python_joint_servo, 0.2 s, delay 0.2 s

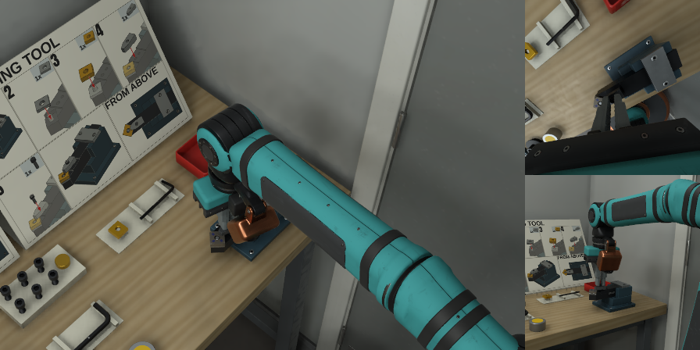R joints 19 -16 116 0 80 -170, 463 -139 97, 0 0 -100, -49 -87 0, 9. Camera 47 561 1351, 27 -52 -81, -86 -51 5
arm.servo_j([0.337, -0.286, 2.033, 0.004, 1.390, -2.963])
arm.gripper.move(0.009)

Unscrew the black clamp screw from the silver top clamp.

arm.servo_j([0.337, -0.286, 2.037, 0.004, 1.387, -2.970])
arm.gripper.move(0.023)
